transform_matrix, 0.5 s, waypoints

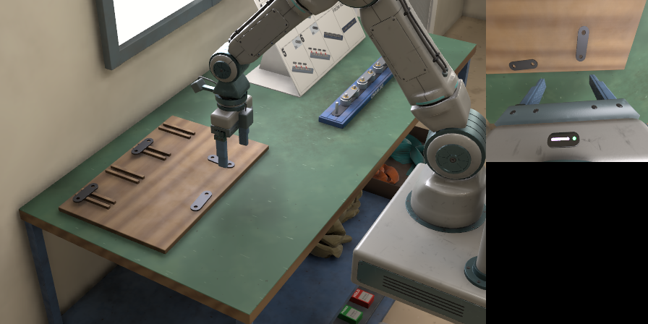R 531 79 87, -1 0 -100, 8 -100 0, 88. Base. Camera -254 1257 1058, 44 -69 -58, -85 -53 -2
matrix: 0.997 0.078 -0.011 0.531 0.078 -0.997 0.000 0.079 -0.011 -0.001 -1.000 0.087; gripper: 0.088
base: 0.000 0.000 0.000

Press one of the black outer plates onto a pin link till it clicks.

matrix: 0.997 0.079 -0.009 0.544 0.079 -0.997 0.003 0.182 -0.009 -0.004 -1.000 0.057
base: 0.001 0.000 0.000
